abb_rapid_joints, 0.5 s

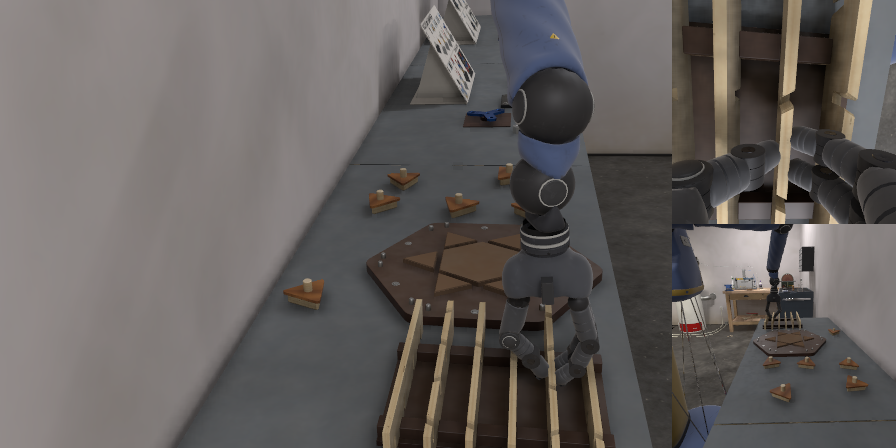R joints 94 -13 -120 85 -58 11 20, 609 308 63, -8 1 -100, -98 19 8, 3, tips 0 -13 176, 15 12 178, -15 12 178. Torso joints 833. Camera 831 1173 669, 6 -91 -40, -100 -3 -7
MoveAbsJ [94.2,-13.3,-119.6,84.9,-58.4,10.8,20.3], vmax, fine, tool0;
g_MoveTo 2.8;
Set_thumb [0.0,-13.3,175.7];
Set_index [15.2,12.1,177.5];
Set_middle [-15.2,12.0,177.5];
Set_torso [832.8];

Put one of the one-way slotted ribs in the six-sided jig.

MoveAbsJ [97.4,-12.1,-116.6,87.5,-60.6,12.5,21.4], vmax, fine, tool0;
g_MoveTo 0.0;
Set_thumb [0.0,9.5,163.8];
Set_index [15.2,-4.9,169.4];
Set_middle [-15.2,-4.9,169.4];
